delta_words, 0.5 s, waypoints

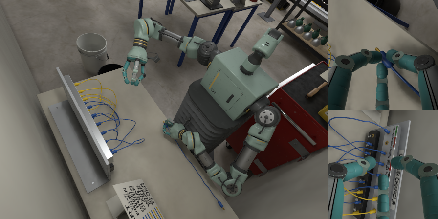R -9 658 556, -10 58 -81, -81 -52 -27, 26, tips 0 -21 147, 19 11 146, -18 10 147. L 215 975 531, -41 63 66, 90 39 19, 10, tips 0 14 146, 9 -5 144, -12 -9 146. Base. Camera 1018, 17 83 54, 98 -20 0

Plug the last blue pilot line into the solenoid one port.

R right 0 open 1t500500500i500500500m500500500 L up 16 close 10t500497499i501499501m501503499 B500500500
